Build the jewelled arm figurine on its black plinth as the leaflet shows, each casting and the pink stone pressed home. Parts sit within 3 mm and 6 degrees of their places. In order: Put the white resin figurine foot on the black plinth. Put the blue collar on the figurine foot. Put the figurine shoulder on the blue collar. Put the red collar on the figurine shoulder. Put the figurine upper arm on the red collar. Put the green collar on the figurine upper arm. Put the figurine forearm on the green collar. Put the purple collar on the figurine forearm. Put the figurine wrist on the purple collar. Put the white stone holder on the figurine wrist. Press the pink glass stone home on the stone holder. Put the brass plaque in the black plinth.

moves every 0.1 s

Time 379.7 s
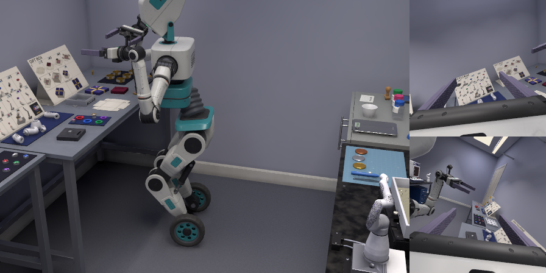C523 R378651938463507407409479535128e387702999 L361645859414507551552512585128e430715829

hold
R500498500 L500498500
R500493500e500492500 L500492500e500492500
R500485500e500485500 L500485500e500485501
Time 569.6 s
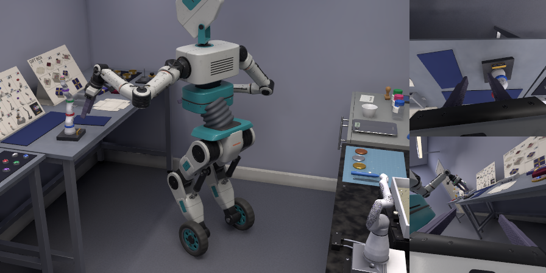C523 R461750990418507444457556571128e587736999 L340734881461592508485503401059e420692826

L503487547
L503487542502501499500
L503490536
L502493526
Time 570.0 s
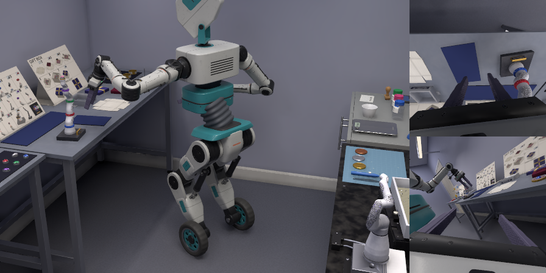C523 R461750990417507444457556571128e587736999 L342729900462592510485505401059e407686832

L501495516501500499500
L500498507
hold
L500500501
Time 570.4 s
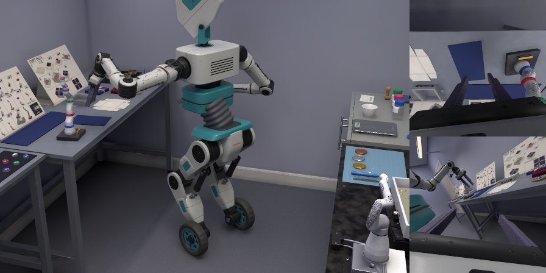C523 R461750990418507444457556571128e587736999 L342728904463592511485506401059e404684834

hold
hold
hold
hold
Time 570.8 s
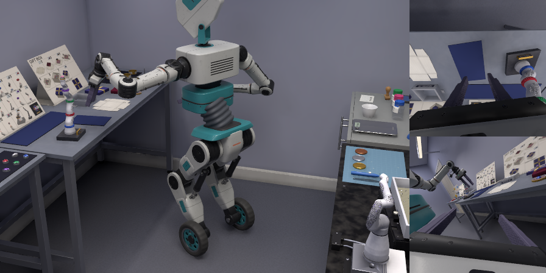C523 R461750990417507444457556571128e587736999 L342728904463592511485506401059e404684835

hold
hold
hold
hold
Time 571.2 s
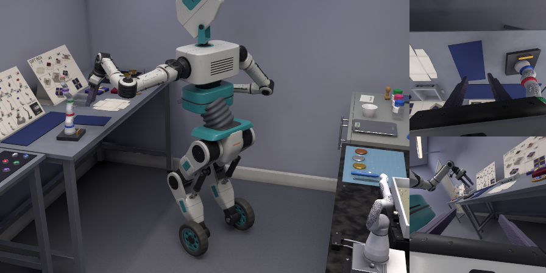C523 R461750990417507444457556571128e587736999 L342728904463592511485506401059e404684834

done
